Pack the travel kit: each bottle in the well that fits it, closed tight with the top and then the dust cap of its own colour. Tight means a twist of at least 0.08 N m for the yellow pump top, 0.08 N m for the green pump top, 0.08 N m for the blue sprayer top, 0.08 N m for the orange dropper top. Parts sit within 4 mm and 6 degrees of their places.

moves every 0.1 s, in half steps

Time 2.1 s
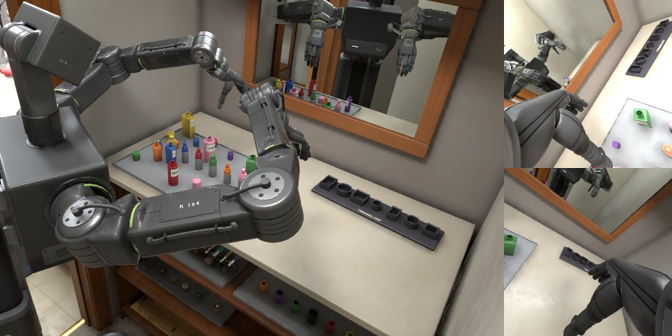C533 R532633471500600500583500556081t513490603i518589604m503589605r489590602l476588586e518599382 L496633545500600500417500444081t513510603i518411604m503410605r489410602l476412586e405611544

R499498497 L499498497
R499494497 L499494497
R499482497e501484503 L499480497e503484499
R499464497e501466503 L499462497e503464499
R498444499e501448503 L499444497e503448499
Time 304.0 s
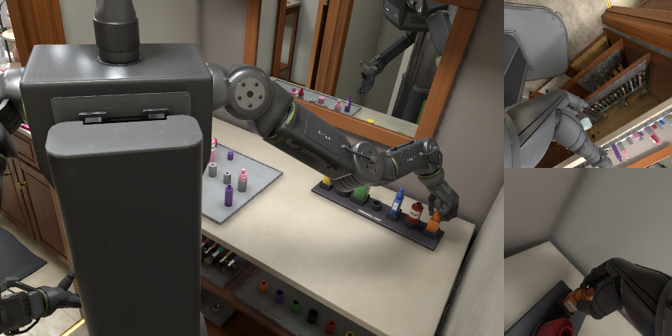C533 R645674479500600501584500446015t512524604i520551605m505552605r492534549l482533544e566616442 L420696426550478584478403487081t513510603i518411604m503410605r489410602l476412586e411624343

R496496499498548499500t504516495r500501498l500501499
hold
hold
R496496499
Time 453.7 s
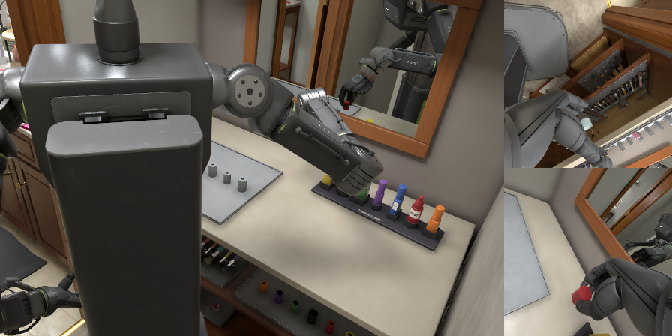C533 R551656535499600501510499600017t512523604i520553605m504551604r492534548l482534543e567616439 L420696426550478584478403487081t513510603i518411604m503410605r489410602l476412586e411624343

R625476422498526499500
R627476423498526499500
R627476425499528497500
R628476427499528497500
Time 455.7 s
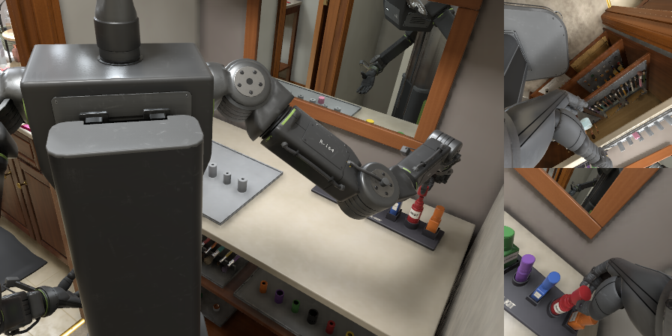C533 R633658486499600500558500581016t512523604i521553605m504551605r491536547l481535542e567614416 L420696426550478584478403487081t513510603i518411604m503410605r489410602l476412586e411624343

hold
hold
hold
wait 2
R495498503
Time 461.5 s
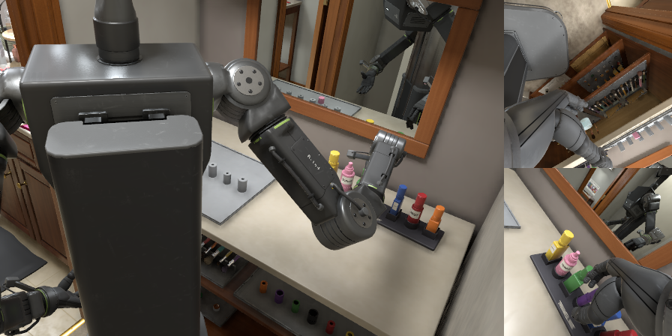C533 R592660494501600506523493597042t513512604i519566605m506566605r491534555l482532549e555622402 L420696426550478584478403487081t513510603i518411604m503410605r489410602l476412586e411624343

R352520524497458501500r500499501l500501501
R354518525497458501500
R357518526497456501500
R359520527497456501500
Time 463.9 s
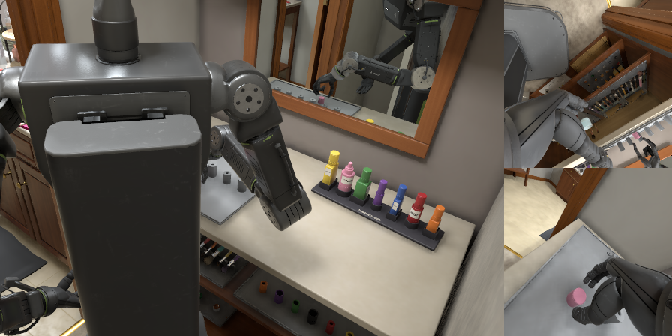C533 R473682514500600500424500565042t513512604i519566605m506566605r491534556l482533550e533644439 L420696426550478584478403487081t513510603i518411604m503410605r489410602l476412586e411624343

hold
R500500500
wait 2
R503500499
hold
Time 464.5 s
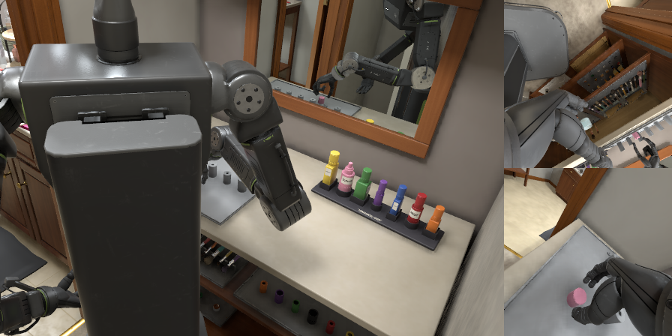C533 R473683514499600500424500565042t513512604i519566605m506566605r491534556l482533550e533644439 L420696426550478584478403487081t513510603i518411604m503410605r489410602l476412586e411624343

R503500499
hold
hold
Re507496504
Re529484520
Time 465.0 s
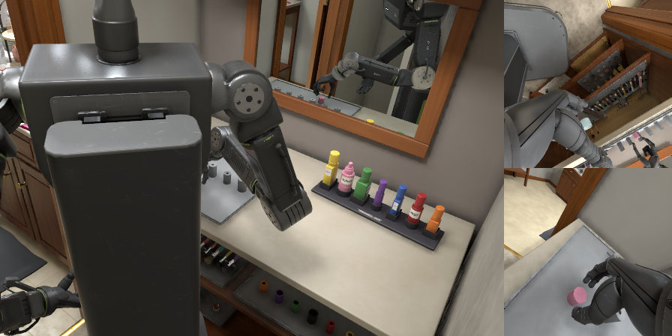C533 R473683514499600500424500565042t513512604i519566605m506566605r491534556l482533550e533644439 L420696426550478584478403487081t513510603i518411604m503410605r489410602l476412586e411624343

Re551470537
Re566458550
Re565454554
Re547462542
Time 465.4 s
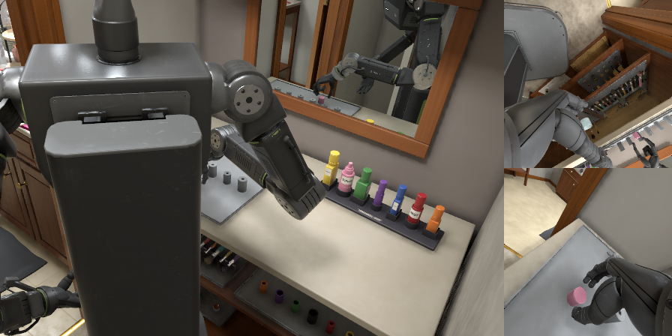C533 R473683514500600500424500565042t513512604i519566605m506566605r491534556l482533550e542639446 L420696426550478584478403487081t513510603i518411604m503410605r489410602l476412586e411624343

hold
hold
hold
hold
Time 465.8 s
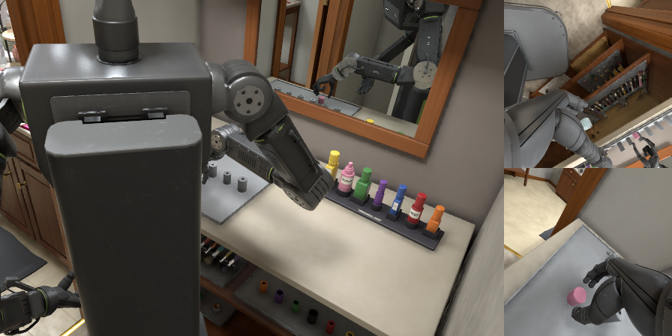C533 R473683514499600500424500565042t513512604i519566605m506566605r491534556l482533550e545636449 L420696426550478584478403487081t513510603i518411604m503410605r489410602l476412586e411624343

R500500500
hold
R497502501
R492506504501500498500
R492512506
R494518505
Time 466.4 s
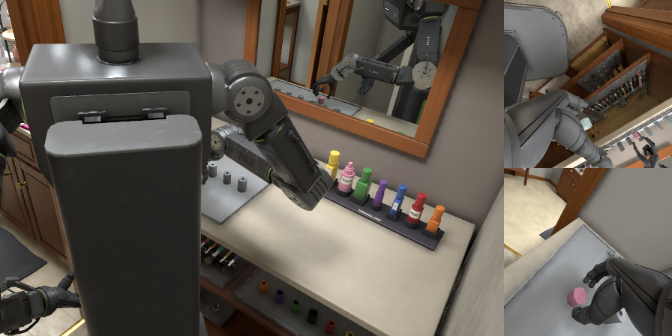C533 R472684514500600500424500565042t513512604i519566605m506566605r491534556l482533550e544636449 L420696426550478584478403487081t513510603i518411604m503410605r489410602l476412586e411624343

R497522503
R499522502
R499518502
hold
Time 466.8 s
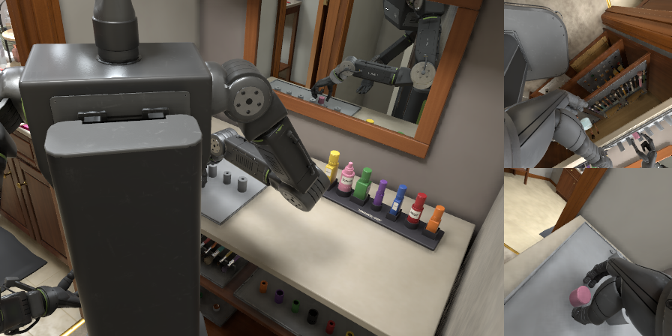C533 R472687515500600500424500565042t513512604i519566605m506566605r491534556l482533550e543637449 L420696426550478584478403487081t513510603i518411604m503410605r489410602l476412586e411624343

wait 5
R498500499
R496500499
hold
R498498499
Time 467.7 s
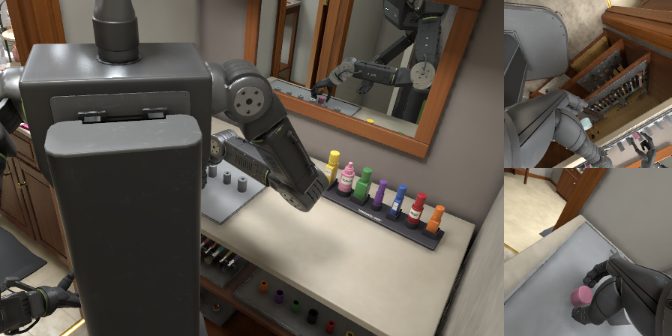C533 R472688515500600500424500565042t513512604i519566605m506566605r491534556l482533550e543637449 L420696426550478584478403487081t513510603i518411604m503410605r489410602l476412586e411624343

hold
hold
Rt500505500i501495500m500496500
hold
Rt500505500i500495500m500496500
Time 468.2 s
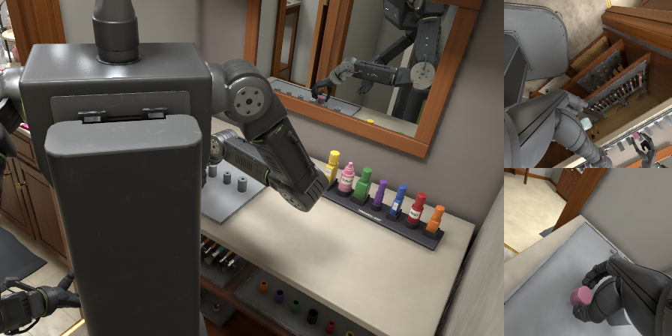C533 R472688515500600500424500565034t513516604i520561605m506562605r491534556l482533550e543637449 L420696426550478584478403487081t513510603i518411604m503410605r489410602l476412586e411624343

Rt500504500i500494500m500496500
Rt500504500i500494500m500496500
Rt499504500i500494500m500496501
Rt499504500i500494500m500496501
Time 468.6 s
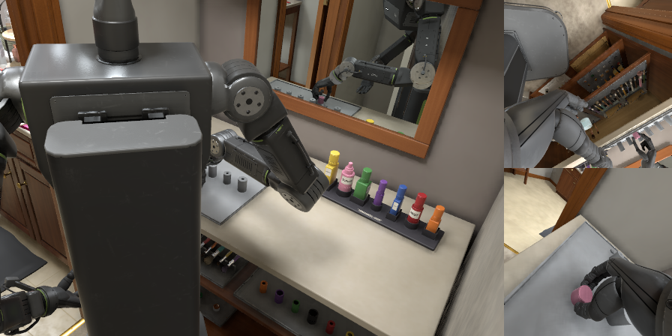C533 R472688515500600500424500565025t512519605i520555606m506558605r491534556l482533550e543637449 L420696426550478584478403487081t513510603i518411604m503410605r489410602l476412586e411624343

Rt500499500i500499500m500495500
R506488500m500494500
R517466499m500494500
R542448501500506500500t500506499i499495499m500499499
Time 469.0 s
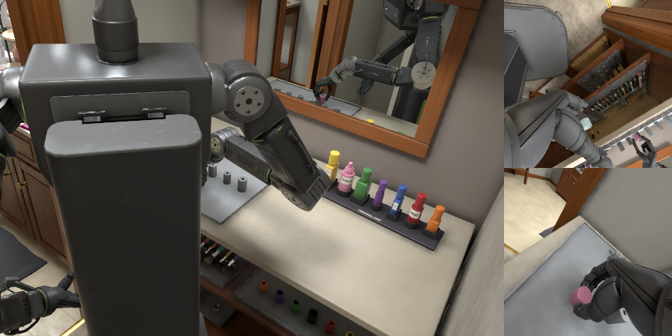C533 R473685515500600500424500565024t513517605i520555606m506553606r491534556l482533550e544637449 L420696426550478584478403487081t513510603i518411604m503410605r489410602l476412586e411624343

R573442500500518500500t500514497i499492498m499497497r500500498l501500498
R602446501500528500500t501519495i499491497m499495496
R624448506500534500500t502521495i498490497m499492497r500500497
R634450509500538500500t503522494i498489496m500491497l501500498
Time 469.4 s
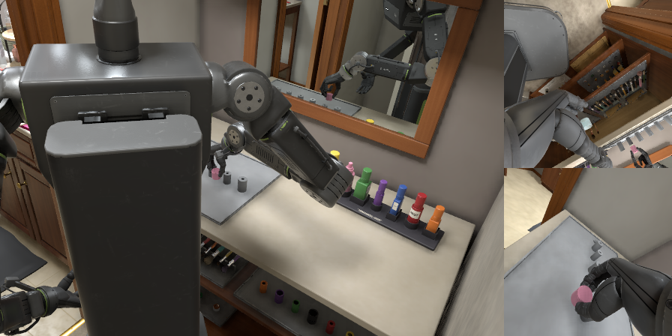C533 R490676516500600500434500576020t512521604i520554606m505553605r491533553l482533548e554630445 L420696426550478583478403487081t513510603i518411604m503410605r489410602l476412586e411624343

R637456512500540500500i498488496r500500498
R635460509498540499500t502520494r500500498l500500498e556444449
R634464509499540497500r500500498l500500498
R634462507499540497500
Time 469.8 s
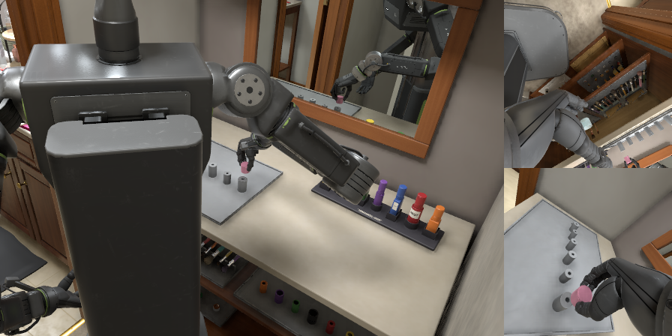C533 R509670517499600500450500587020t512521604i520553606m505553605r492533551l482533546e564620437 L420696426550478583478403487081t513510603i518411604m503410605r489410602l476412586e411624343

R637458506501540498500r500500498l500501498
R641456507501540498500
R640454509501542498500
R637454510499542497500t503521494r500501498l500501499
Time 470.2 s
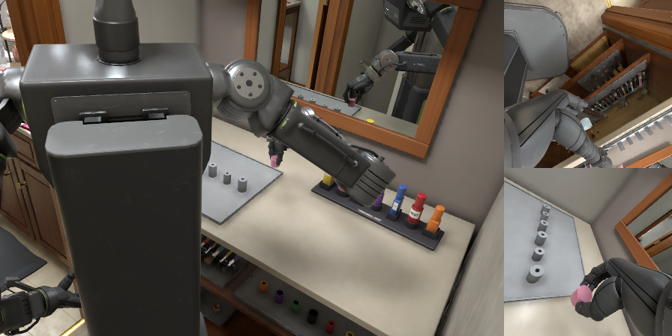C533 R534662518499600500473500596020t512521604i520553606m505553605r492533549l482534544e569613428 L420696426550478583478403487081t513510603i518411604m503410605r489410602l476412586e411624343

R635454509499542497500
R635456505499542497500
R637458504501542498500
R640462502501540498500
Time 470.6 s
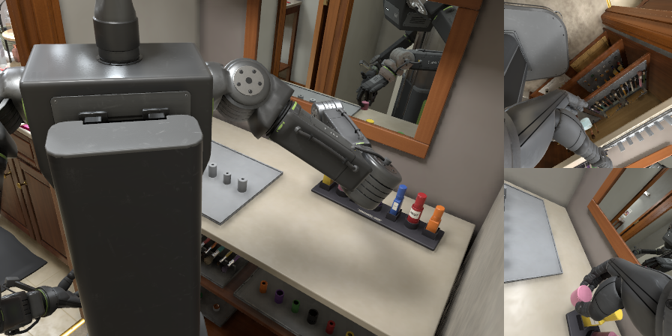C533 R556655519499600500496500600020t512521604i520553606m505553605r492534548l482535543e570611423 L420696426550478584478403487081t513510603i518411604m503410605r489410602l476412586e411624343

R641466505501540498500r500501500
R641476505499538497500
R639486506499530497500
R620506505499522497500
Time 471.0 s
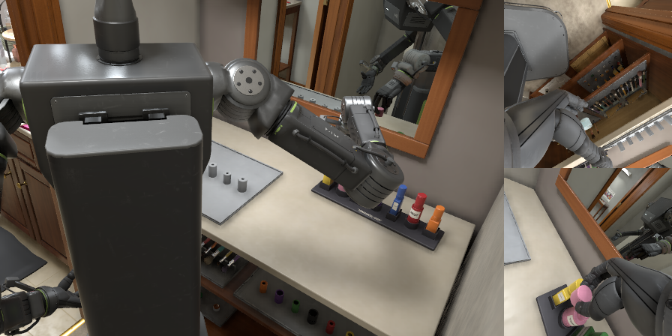C533 R576651520500600500514500599020t512521604i521553606m505553605r492535548l482535543e570610423 L420696426550478584478403487081t513510603i518411604m503410605r489410602l476412586e411624343

R589528503m499492497r500501499
R554536500
R527528500501502498500
hold
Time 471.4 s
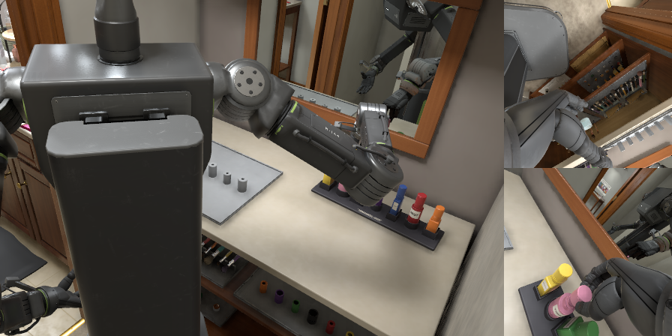C533 R588656520500600500519500598020t512521604i521553606m504552605r492536547l482535543e571610424 L420696426550478584478403487081t513510603i518411604m503410605r489410602l476412586e411624343

hold
hold
hold
R504502501506500506500
R506504502513500512500
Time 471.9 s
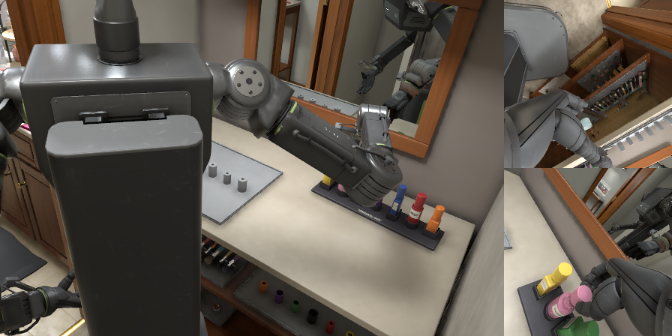C533 R589657520499600501519499598020t512521604i521553606m504552605r492536547l482535543e570610424 L420696426550478584478403487081t513510603i518411604m503410605r489410602l476412586e411624343

R506504502513500512500e496506492
hold
hold
R497498501
hold
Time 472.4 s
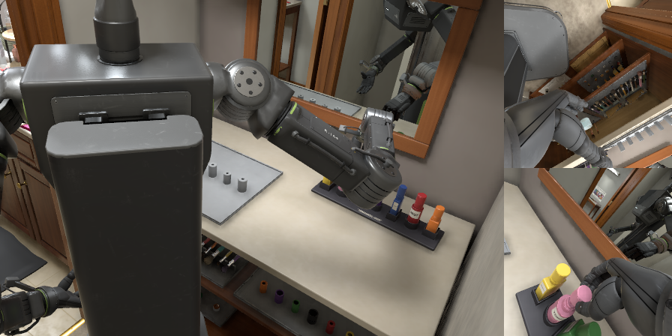C533 R589657521494600506519495598020t512521604i521553606m504552605r492536547l482535543e570611423 L420696426550478584478403487081t513510603i518411604m503410605r489410602l476412586e411624343

hold
hold
Ri497487495m501493497
hold
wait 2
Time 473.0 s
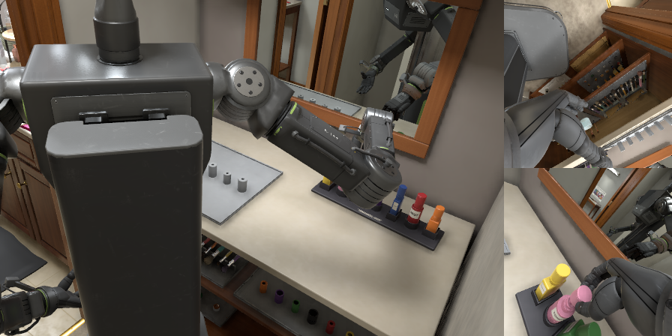C533 R589657521494600506519495598020t512520605i519553605m506553605r492536547l482535543e570611423 L420696426550478584478403487081t513510603i518411604m503410605r489410602l476412586e411624343

R497500501t503518495i499489497m499495498
R497504501t502515496i499490497m499496499
R497508501
R497512501
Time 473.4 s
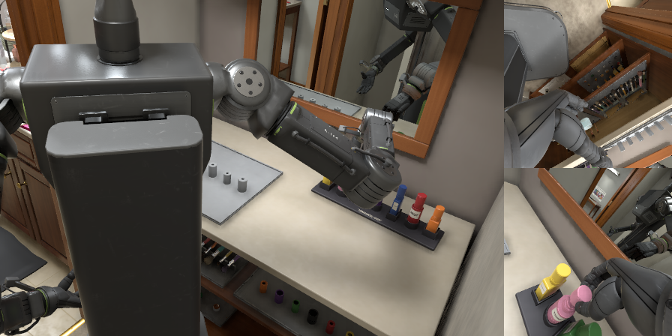C533 R589658521494600506519495598020t512521604i520554606m505553605r492536547l482535543e570611424 L420696426550478584478403487081t513510603i518411604m503410605r489410602l476412586e411624343

R497512501m500495498
R497512501
R499512502
R499512502
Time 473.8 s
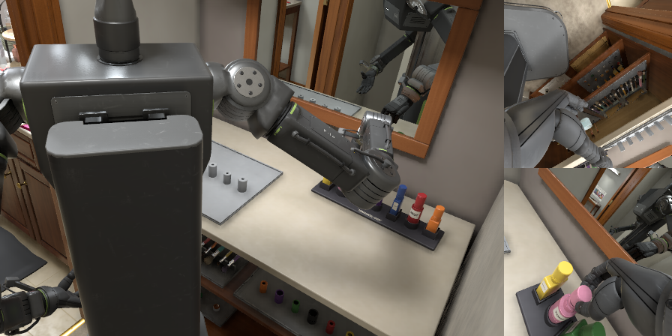C533 R589660521494600506519495598020t512521604i520554606m505553605r492536547l482535543e569612424 L420696426550478584478403487081t513510603i518411604m503410605r489410602l476412586e411624343

R499512502
R497512501
R497512501
R498512499
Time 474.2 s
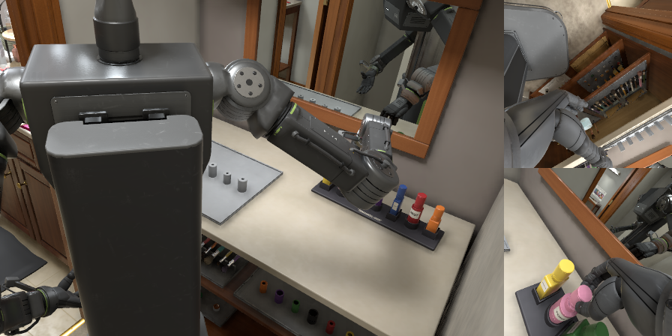C533 R589662521494600506519495598020t512521604i520554606m505553605r492536547l482535543e569612425 L420696426550478584478403487081t513510603i518411604m503410605r489410602l476412586e411624343

R498516499t502516496i498488496
R500518500t502518495i498487496m500493498
R500522500t502520494i498486495m500492497
hold
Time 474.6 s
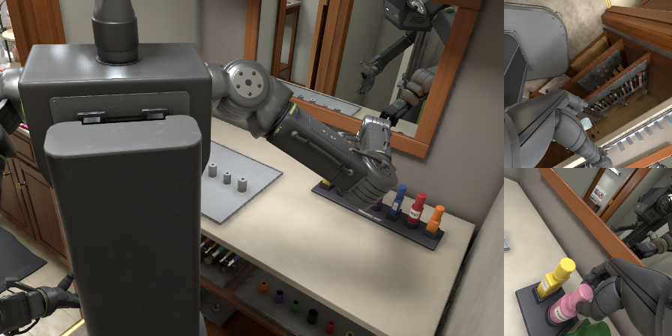C533 R590663521494600506519495598020t512521604i520554606m505553605r492536547l482535543e569613425 L420696425550478584478403487081t513510603i518411604m503410605r489410602l476412586e411624343

R498516499
R498514499t504519495i497485495
hold
R501502503
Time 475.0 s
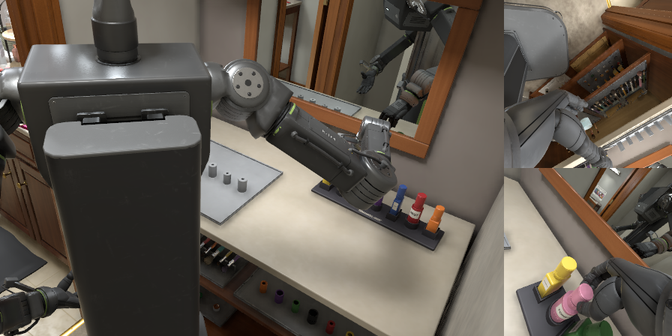C533 R589664521494600506519495598019t510521604i521553606m505552605r492536547l482535543e569613425 L420696425550478583478403487081t513510603i518411604m503410605r489410602l476412586e411624343

R499496502t505520494i497486495m500494498
R499496502
hold
hold
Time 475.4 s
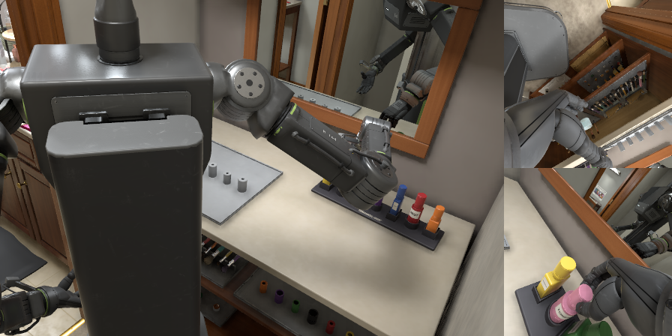C533 R590664521494600506519495598019t511521604i520553605m505551605r492536547l482535543e569613425 L420696426550478584478403487081t513510603i518411604m503410605r489410602l476412586e411624343

hold
Rt505518495i497488496m500497499
Rt504512497i498491497m500499499
R498496499t501505499i500497499m500499500
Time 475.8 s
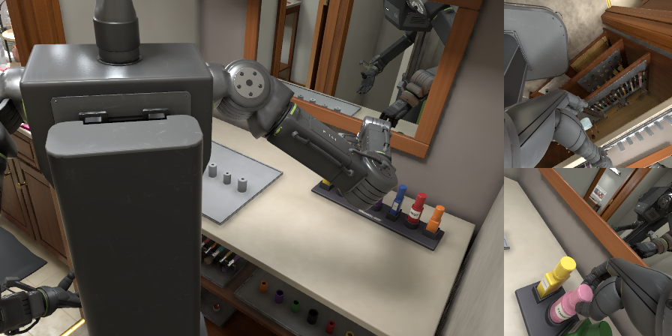C533 R590664521494600506519495598020t512520605i520553606m505552605r492536547l482535543e569613425 L420696426550478584478403487081t513510603i518411604m503410605r489410602l476412586e411624343

R496494499t499500500i501500500m500501500
R497492497t499499500i500501500
R498488499t499499500i500501500m500502500
R498472499t500498500i500502500m500502500
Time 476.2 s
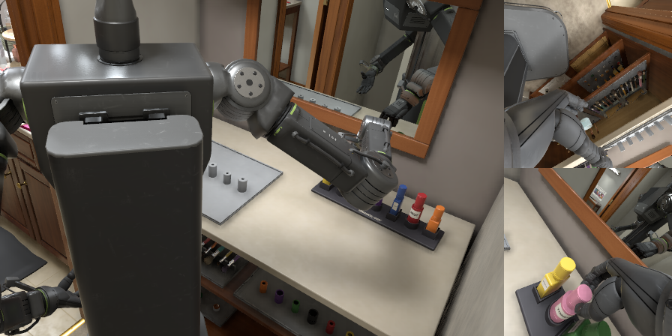C533 R590663521494600506519495598023t511518605i521555606m505553605r492536547l482535543e569613424 L420696426550478584478403487081t513510603i518411604m503410605r489410602l476412586e411624343

R496452499498500499500t500496500i500506500m500506500r500500501l500500501
R488430486496502499500t501492499i500511499m500512500r500500503
R475418467495502496500t501488499i499515499m500516500r500499503l500498504
R457412444495504496500t501485500i499516500m500518500r500498505l500499503e493494443
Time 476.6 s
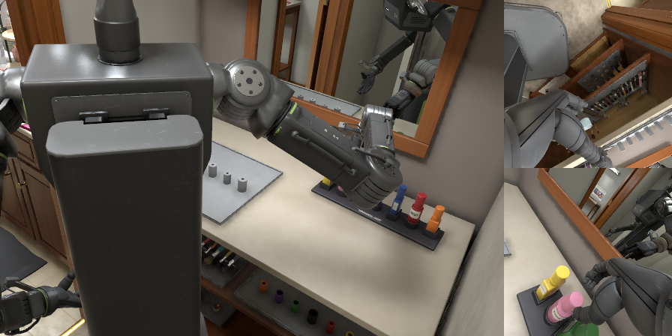C533 R588653519495600505519496598043t512510604i520566605m505565605r492535549l482534545e570610422 L420696426550478584478403487081t513510603i518411604m503410605r489410602l476412586e411624343

R442414425494504494500t501483500i500517500m500518500r500499504l501498503e479512433
R431422413494504494500t501484499i500516499m500518500l501499502
R428434408494504494500i500511499m500513500r500500502l501499502
R433456414i500506499
